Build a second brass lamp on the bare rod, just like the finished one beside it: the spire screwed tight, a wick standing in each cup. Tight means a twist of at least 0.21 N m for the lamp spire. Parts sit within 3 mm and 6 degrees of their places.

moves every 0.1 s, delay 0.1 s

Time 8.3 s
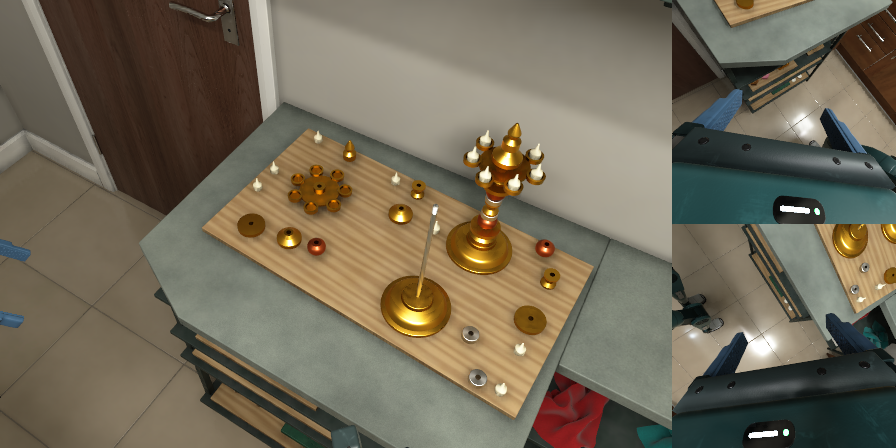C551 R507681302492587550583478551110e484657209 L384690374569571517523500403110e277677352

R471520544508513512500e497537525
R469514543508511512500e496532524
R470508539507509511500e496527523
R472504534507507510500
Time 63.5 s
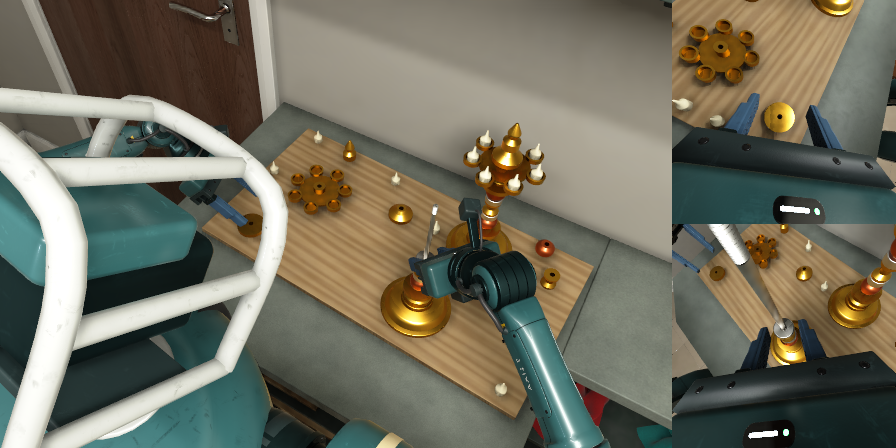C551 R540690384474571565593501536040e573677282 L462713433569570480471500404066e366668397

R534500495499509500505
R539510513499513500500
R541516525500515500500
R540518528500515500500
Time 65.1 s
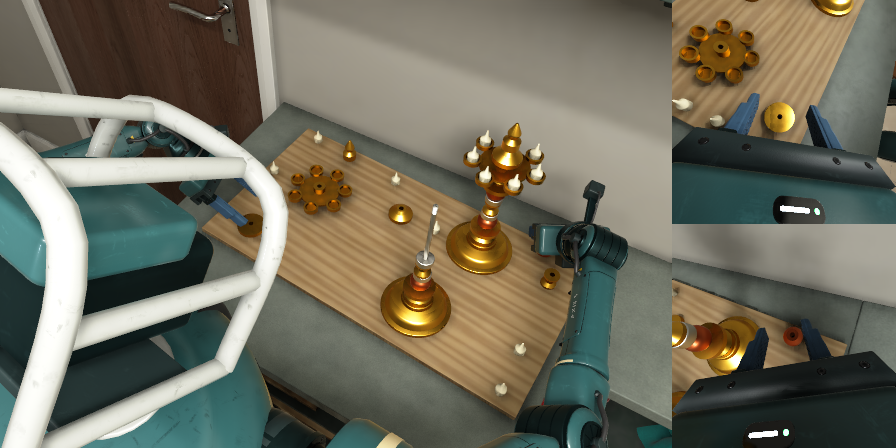C551 R598714418502571570600501496047e565675312 L462713433569570480471500404066e366668397

R504501503
R502500501
hold
hold
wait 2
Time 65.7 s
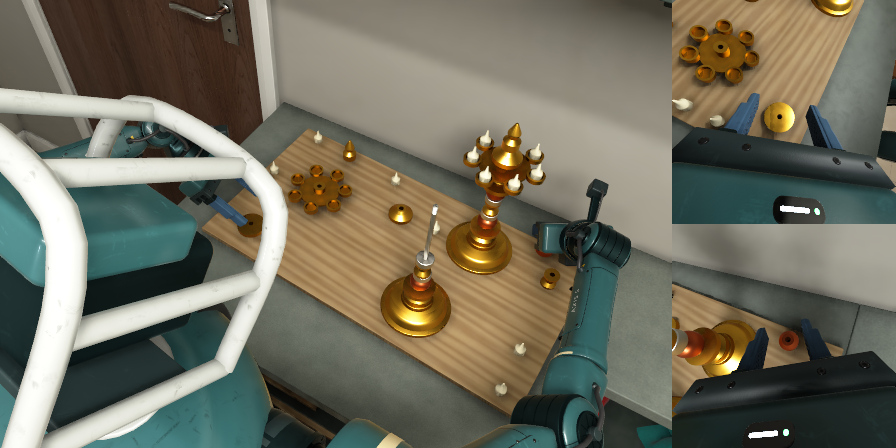C551 R599714419503571570600501496047e565674313 L462713433569570480471500404066e366668397

R500509500
R500517500
R500521500
R500520500
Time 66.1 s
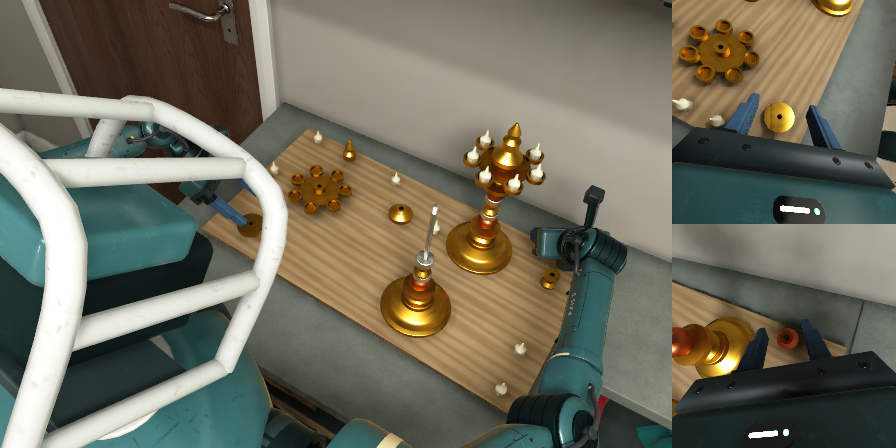C551 R599720419502571570600501496047e563675314 L462713433569570480471500404066e366668397

R500519500
R500516500
R500510500
hold
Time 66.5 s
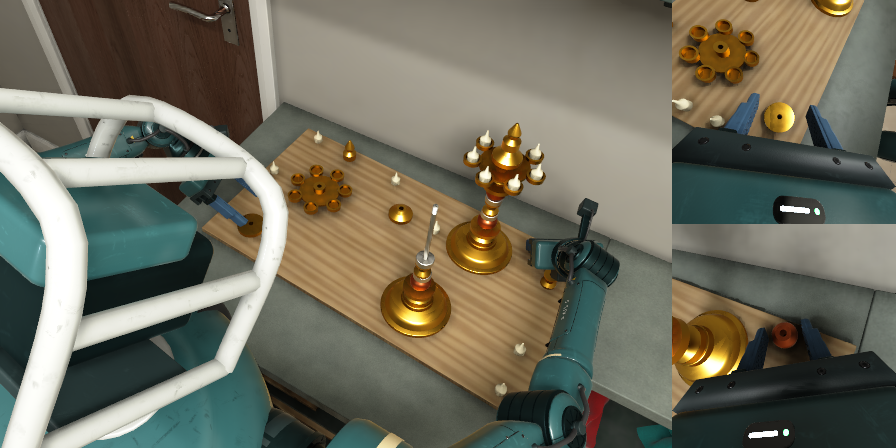C551 R599727419502571570600501496047e561677316 L462713433569570480471500404066e366668397

hold
R500500500500500500475
R500500500
hold
hold
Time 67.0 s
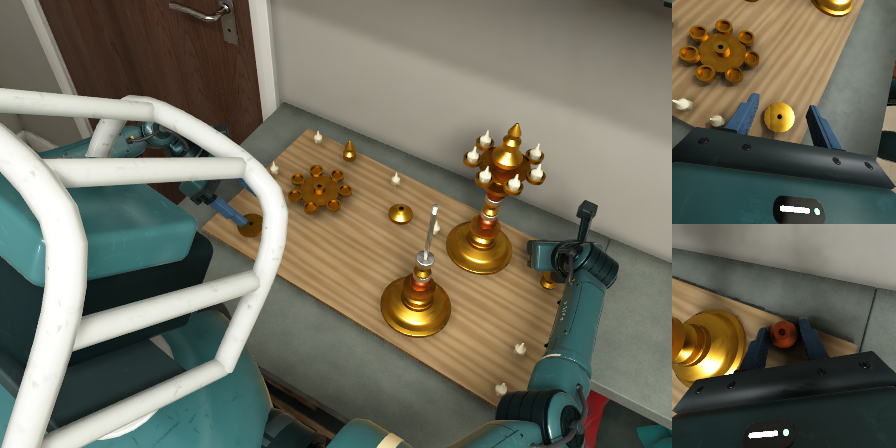C551 R599727419502571570600501496035e561677316 L462713433569570480471500404066e366668397

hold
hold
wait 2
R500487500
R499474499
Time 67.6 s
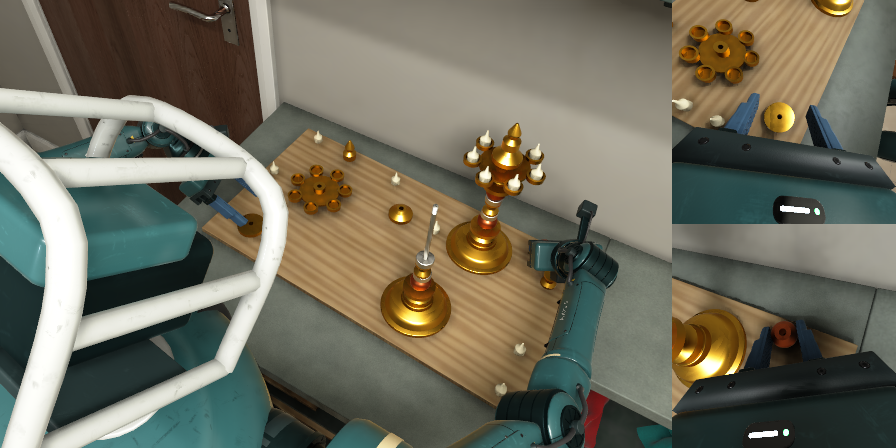C551 R599725419502571570600501496034e562677315 L462713433569570480471500404066e366668397

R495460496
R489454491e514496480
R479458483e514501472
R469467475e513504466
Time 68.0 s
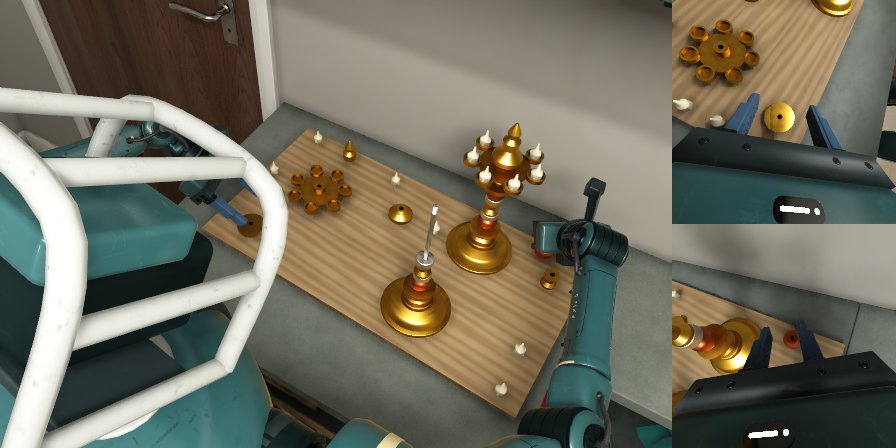C551 R594707415503571570600500495035e567675306 L462713433569570480471500404066e366668397

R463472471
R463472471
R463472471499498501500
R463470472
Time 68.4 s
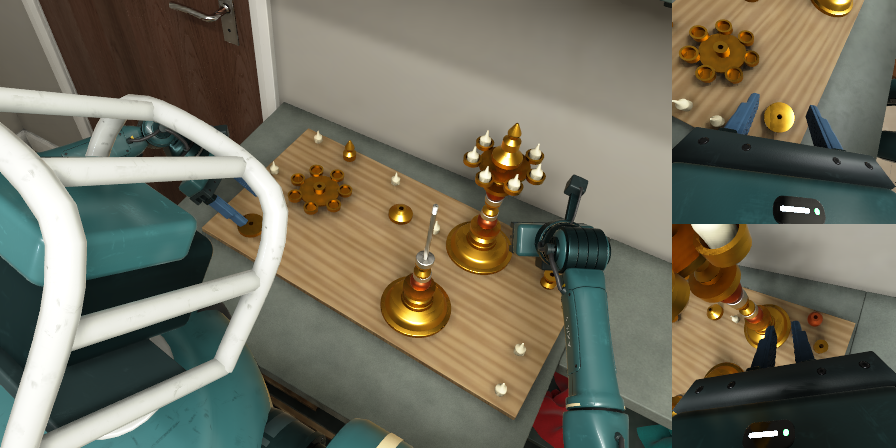C551 R579695403503571570600500496022e572676292 L462713433569570480471500404066e366668397

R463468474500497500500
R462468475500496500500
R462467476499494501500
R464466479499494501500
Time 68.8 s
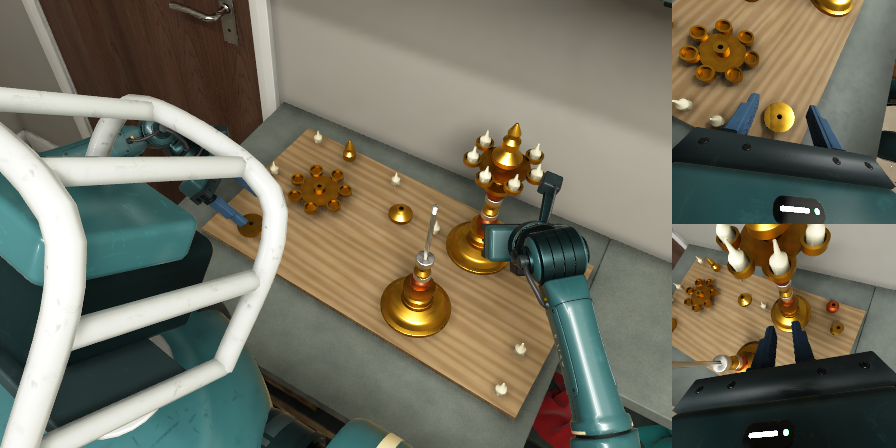C551 R562681392499571570600500501022e575672286 L462713433569570479471500404066e366668397

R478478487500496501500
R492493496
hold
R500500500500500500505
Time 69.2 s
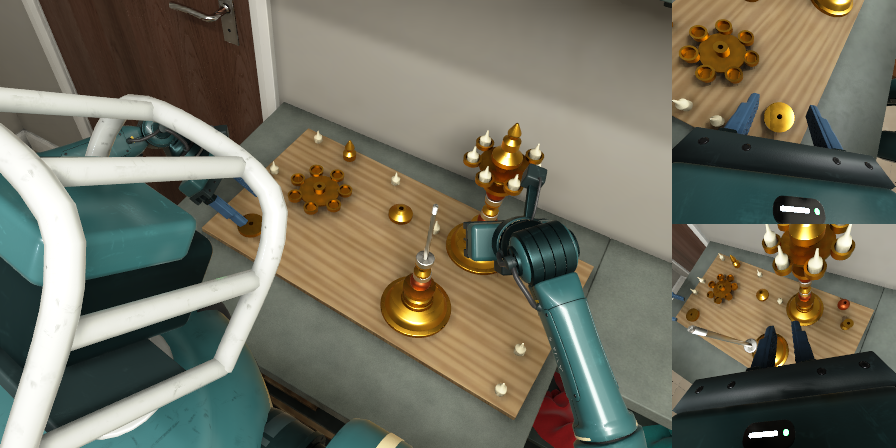C551 R557675389496571570600501505022e576670286 L462713433569570480471500404066e366668397

R505504503
R512512509500501500505
R520520516
R525526520500502500504
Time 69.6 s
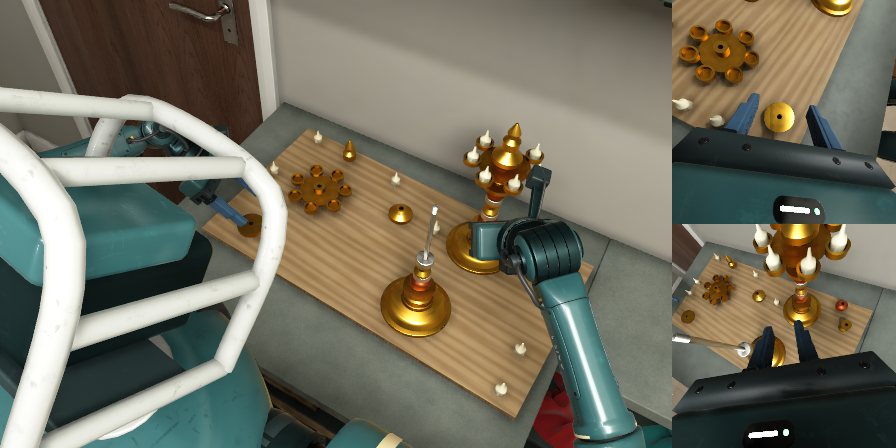C551 R562680392497571570600501504028e575672287 L462713433569570480471500404066e366668397

R529530523500502500500
R531531524500502500505
R532531524500502500500
R532531524500503499504
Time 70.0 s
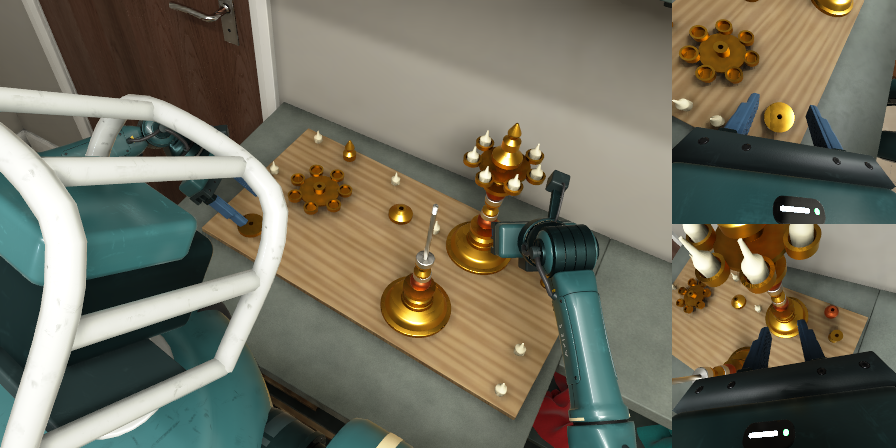C551 R575693402498572570600501501037e572675292 L462713433569570480471500404066e366668397

R532531524
R532531525501502500504
R531530524501503500500
R529528523
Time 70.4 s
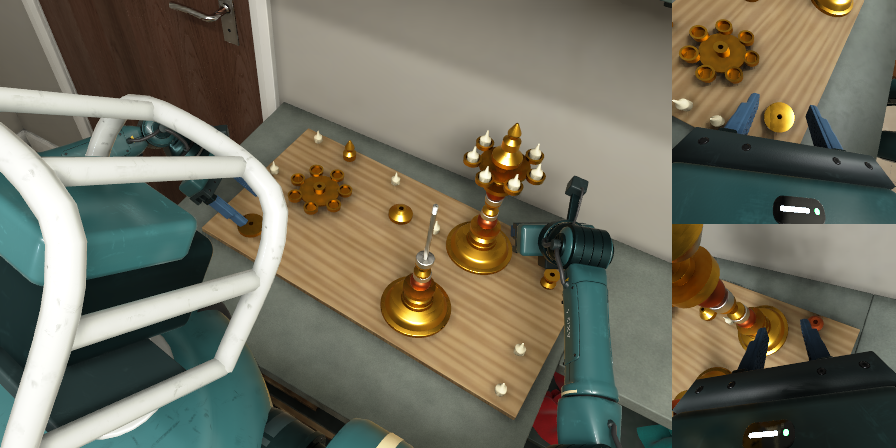C551 R588707412501571570600502498045e568677302 L462713433569570480471500404066e366668397

R524522518500502499500
R516515512
R510509507
R505504505500501500504
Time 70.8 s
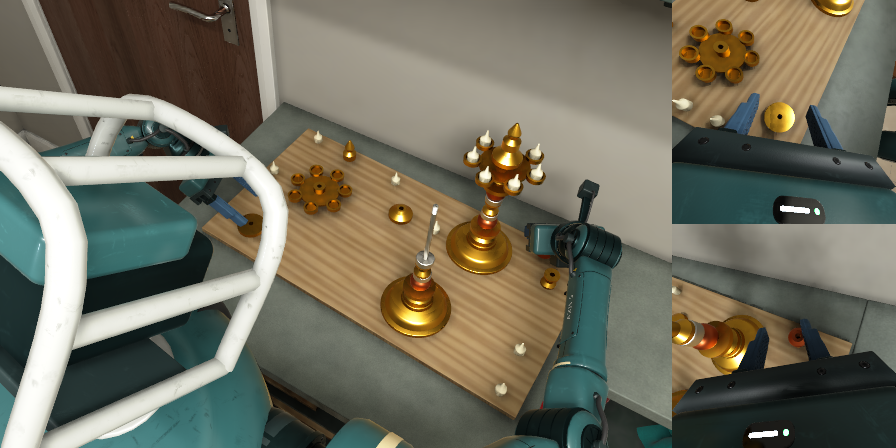C551 R596714418502571570600501496045e565675311 L462713433569570480471500404066e366668397

R503501502
R501501501500500500497
hold
hold
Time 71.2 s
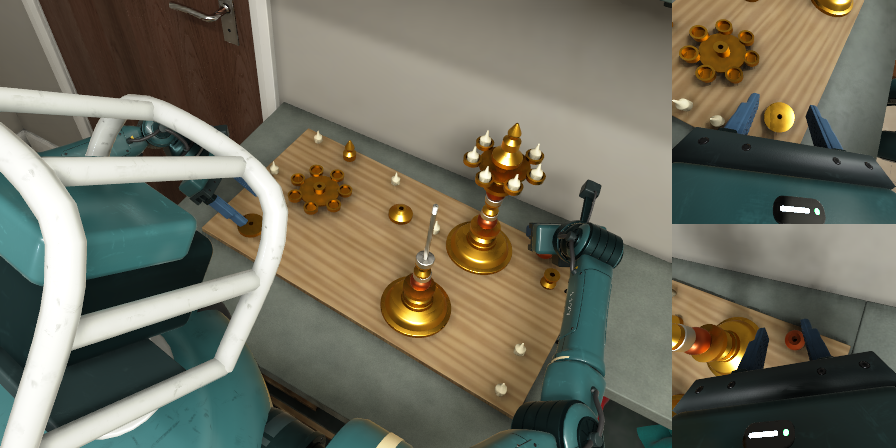C551 R596715418502572570600501496046e565675312 L462713433569570480471500404066e366668397

hold
R504507499
R508515498
R508520499500501499500
R505521499
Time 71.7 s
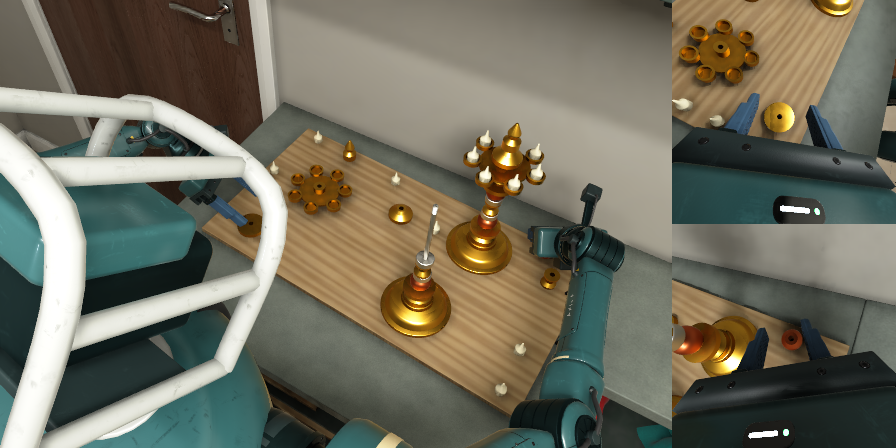C551 R599719418502572570600501496046e563676313 L462713433569570480471500404066e366668397

R501520499500500500500
R500516500
R500509500
R500503500
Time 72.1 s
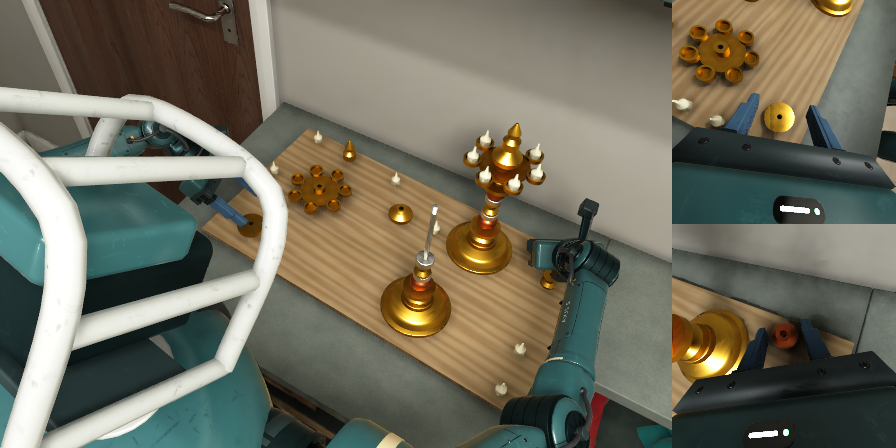C551 R599727418503571570600501495046e562677314 L462713433569570480471500404066e366668397

hold
R500500500500500500476
hold
hold
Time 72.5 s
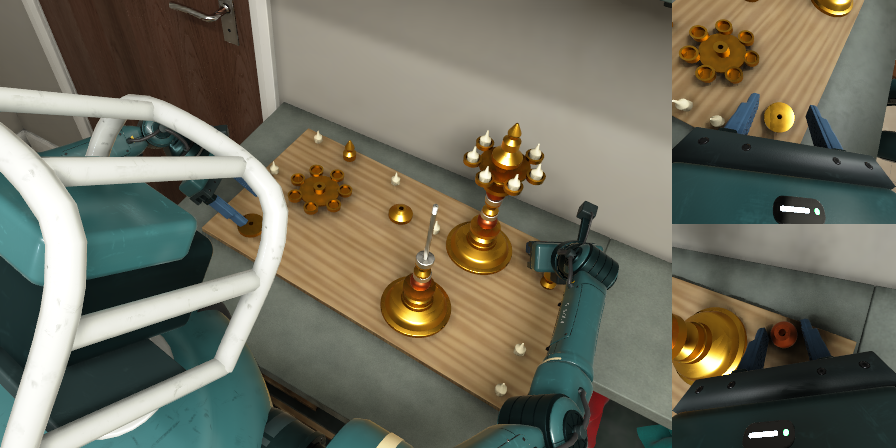C551 R599727418503571570600501495034e562677314 L462713433569570480471500404066e366668397

hold
hold
hold
R500488500
R499474500
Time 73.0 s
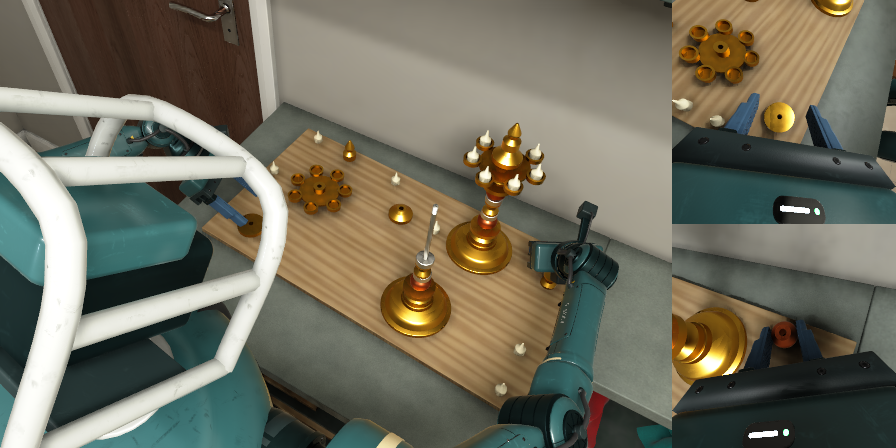C551 R599727418503571570600501495034e562677314 L462713433569570480471500404066e366668397

R496460497
R489454491
R479458483
R469466475500499500500e512505466
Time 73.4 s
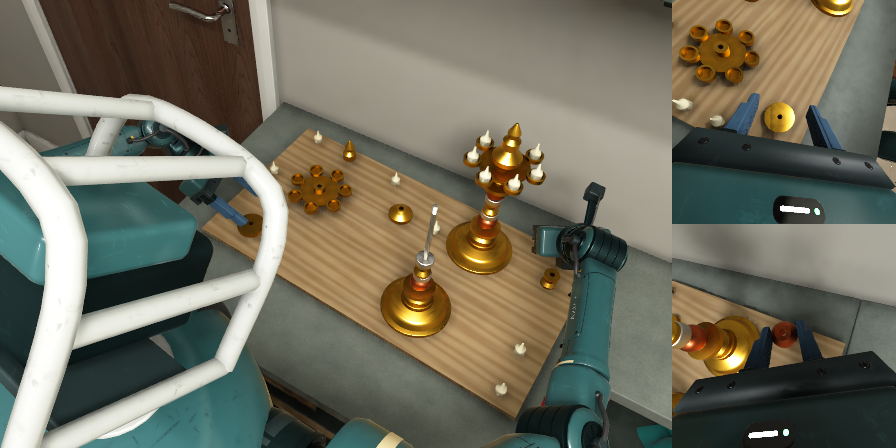C551 R596709415503571570600500495034e568674305 L462713433569570480471500404066e366668397

R464471471
R463470471
R462470472500499501500
R462470472500498501500
